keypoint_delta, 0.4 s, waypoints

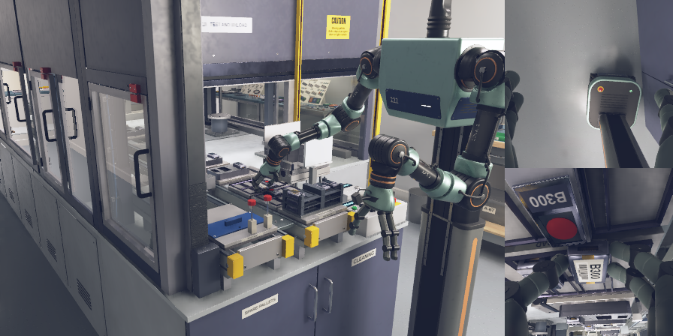R 46 611 1763, -26 87 43, -86 0 -52, 38, tips 0 -28 146, 12 27 147, -12 26 147. L 296 488 988, -12 99 -6, -41 0 91, 126, tips 0 75 145, 12 -74 147, -12 -74 147. Base. Camera 798, 0 29 96, 100 0 0

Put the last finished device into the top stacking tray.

R500500500482500491515500510t500504500i500497500m500497500 L500500500 B500500500
